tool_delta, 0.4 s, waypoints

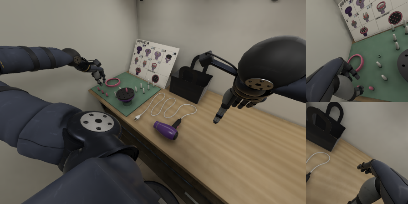R 242 262 227, 0 100 0, 76 0 65, 96, tips 15 -12 123, 21 106 124, 4 106 125, -13 107 122, -28 104 102. L -320 367 552, 1 100 0, -16 0 -99, 9, tips 15 -30 125, 15 -63 126, 6 -43 74, -10 -40 66, -21 -39 59. Base. Head 49 44. Camera 497, 0 70 71, 100 0 0

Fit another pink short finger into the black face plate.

R500500500 L492500585499499500499t500500500i500500500m500500500r500500500l500500500 B500500500
